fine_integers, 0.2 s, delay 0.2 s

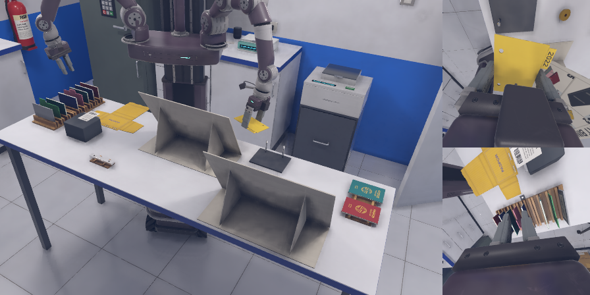R 210 -476 253, -9 22 -97, 81 -55 -20, 24. L 369 398 155, 4 -20 -98, 82 -55 15, 89. Base. Camera 1700 408 915, -82 -8 -56, -12 99 3
20994,-47588,25343,-25726,-13447,-300,2420,36851,39827,15548,26073,13654,-778,8872,0,0,0

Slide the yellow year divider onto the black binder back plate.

21308,-56772,21202,-25686,-16271,-743,2420,41090,47832,11896,26063,16973,-98,7800,1,5,4
